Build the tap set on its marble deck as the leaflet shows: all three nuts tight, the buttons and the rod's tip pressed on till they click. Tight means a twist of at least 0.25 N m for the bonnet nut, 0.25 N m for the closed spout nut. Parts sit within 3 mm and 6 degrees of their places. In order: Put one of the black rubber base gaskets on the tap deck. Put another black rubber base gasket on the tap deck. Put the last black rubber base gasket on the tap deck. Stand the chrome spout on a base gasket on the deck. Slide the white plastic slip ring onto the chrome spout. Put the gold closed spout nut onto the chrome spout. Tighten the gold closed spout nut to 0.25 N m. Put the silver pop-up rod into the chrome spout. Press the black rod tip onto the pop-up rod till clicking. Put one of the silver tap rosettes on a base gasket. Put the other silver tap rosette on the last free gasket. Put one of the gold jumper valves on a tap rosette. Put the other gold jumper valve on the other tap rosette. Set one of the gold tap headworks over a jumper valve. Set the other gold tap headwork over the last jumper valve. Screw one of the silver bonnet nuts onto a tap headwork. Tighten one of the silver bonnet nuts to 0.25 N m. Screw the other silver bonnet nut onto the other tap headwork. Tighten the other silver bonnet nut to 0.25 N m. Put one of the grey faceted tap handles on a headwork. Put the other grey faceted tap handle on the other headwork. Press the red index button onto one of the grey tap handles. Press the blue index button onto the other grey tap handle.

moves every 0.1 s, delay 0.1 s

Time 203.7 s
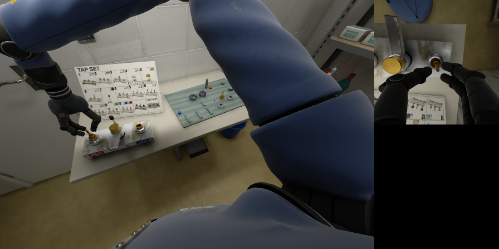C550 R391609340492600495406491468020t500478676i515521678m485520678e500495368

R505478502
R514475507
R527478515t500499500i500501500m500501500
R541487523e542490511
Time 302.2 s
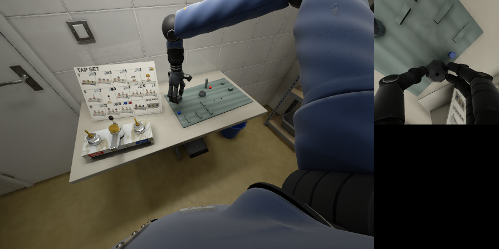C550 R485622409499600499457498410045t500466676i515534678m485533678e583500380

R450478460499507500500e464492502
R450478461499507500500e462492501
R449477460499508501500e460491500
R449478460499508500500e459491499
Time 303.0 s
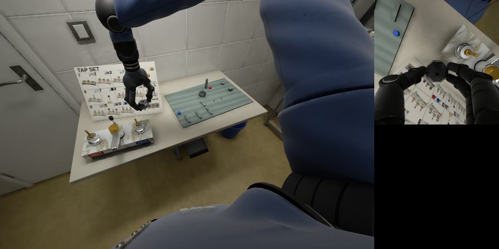C550 R443605377499600499438498422045t500466676i515534678m485533678e547487377

R449480462499507501500e455494490
R448485461499507500500e452497489
R447490461500506500500e449501488
R446496459500505501500e448505488
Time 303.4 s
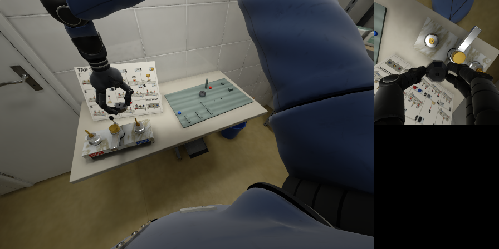C550 R422597361499600498430498429045t500466676i515534678m485533678e527482372

R448501459500504501500e449507487
R454505463500503501500e453509487
R461508469e459511488
R470507476e469510491
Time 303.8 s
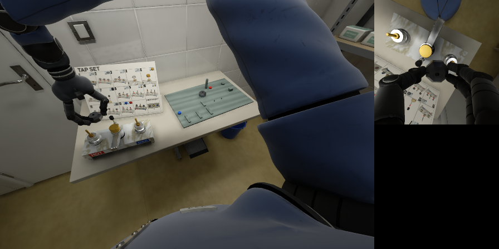C550 R401597346499600499426498433045t500466676i515534678m485533678e506484366

R479506482e478508494
R490503490
hold
hold
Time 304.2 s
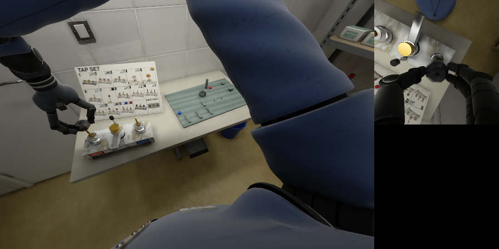C550 R392600338499600499425498433045t500466676i515534678m485533678e496487362

R500498500
R500499499
R500501499500501500500
R500504499
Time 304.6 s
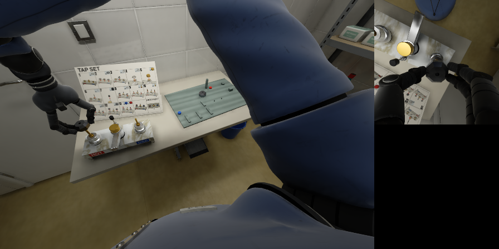C550 R392600338498600499425498433045t500466676i515534678m485533678e496487362

R500505499
R501505498499500500500
R501504498
R500505499
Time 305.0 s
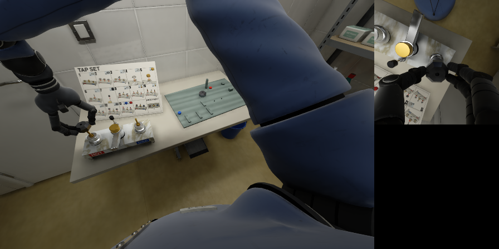C550 R392602338498600498425497434045t500466676i515534678m485533678e496488363

R500505499
R500505498
R500505499
R500505499
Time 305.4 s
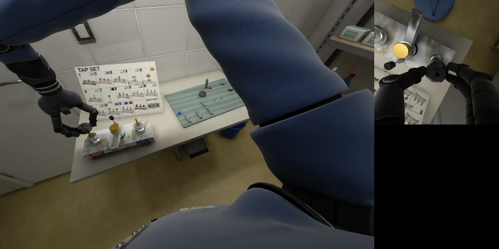C550 R392605338498600497425497434045t500466676i515534678m485533678e496490364

R500504499
R500504499
R500505499
R500505499
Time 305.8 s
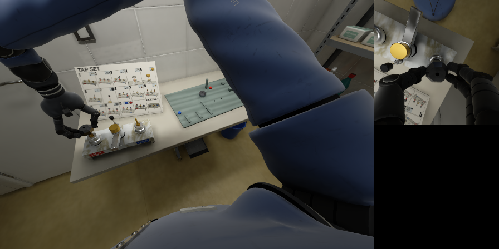C550 R392607338498600497425497434045t500466676i515534678m485533678e495492365

R500505499
R500505499
R500505499
R500505499
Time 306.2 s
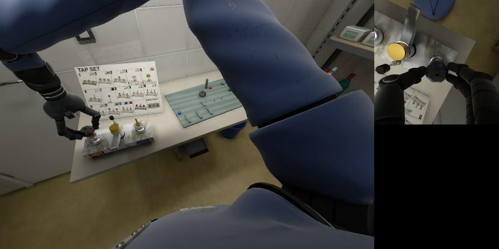C550 R392610338498600497425497434045t500466676i515534678m485533678e495493365

R500505499
R500505499
R500503499
hold
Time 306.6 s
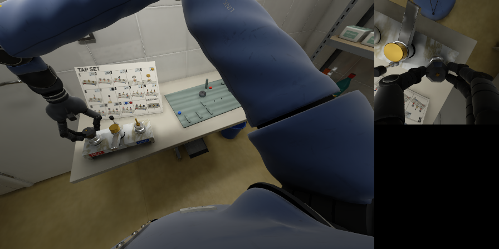C550 R392612338498600497425497434045t500466676i515534678m485533678e494495366

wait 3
R501500499
hold
hold
Rt500513497m500489498
Rt500506499i500495499m500495499
Rt500499500i500501500m500501500
Rt500498500i500502500m500502500
Rt500497500i500503500m500503500
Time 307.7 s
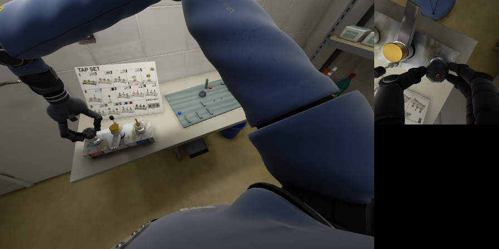C550 R392613338498600498425497434047t500465676i515535678m485535678e494495366

Rt500496500i500503500m500503500
Rt500495500i500504500m500504500
R500499499i500503500
Ri500501500m500502500
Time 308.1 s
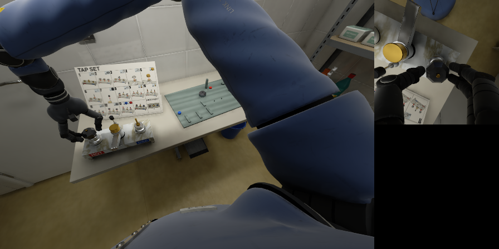C550 R392613338498600497425497434055t500461676i515539678m485539678e494496366

R500493499e501494498
R500484499
R500477499
R501476499
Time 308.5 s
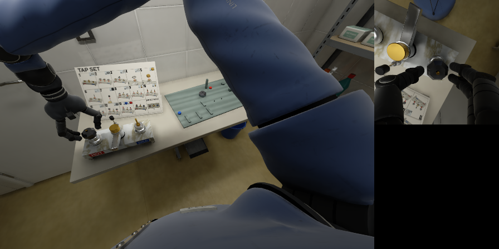C550 R392609338498600498425497434058t500459676i515539678m485540678e495493365

R508477506
R519478515t500499500i500501500m500501500
R533481525
R544486533e547490514
